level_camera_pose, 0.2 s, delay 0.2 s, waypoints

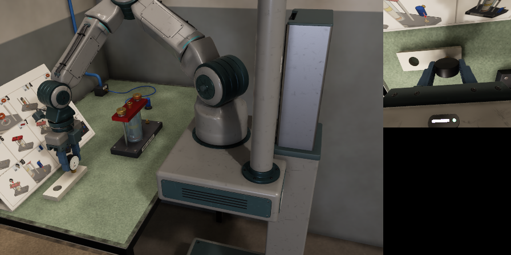R -392 618 878, -1 100 -1, 32 1 95, 46. Base. Camera 671, -2 50 86, 100 5 0
R402654470499600499532501595046 B500500500

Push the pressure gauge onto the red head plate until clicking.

R402650469499600499531501595038
